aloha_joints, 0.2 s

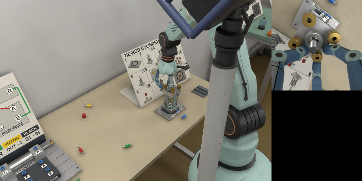R joints 10 20 115 1 41 -114, 430 -79 158, 1 0 -100, -22 98 0, 28, tips 0 -22 147, 19 11 146, -19 11 147. Torso joints 320. Base. Camera -307 653 916, 64 -47 -61, -60 -80 0
[0.183, 0.348, 2.005, 0.021, 0.714, -1.993, 0.20, 0.000, -0.022, 0.147, 0.019, 0.011, 0.146, -0.019, 0.011, 0.147, 0.320, 0.000, 0.000, 0.000]

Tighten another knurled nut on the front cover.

[0.184, 0.343, 2.002, 0.023, 0.722, -2.248, 0.19, 0.000, -0.022, 0.147, 0.019, 0.011, 0.146, -0.019, 0.011, 0.147, 0.320, 0.000, 0.000, 0.000]
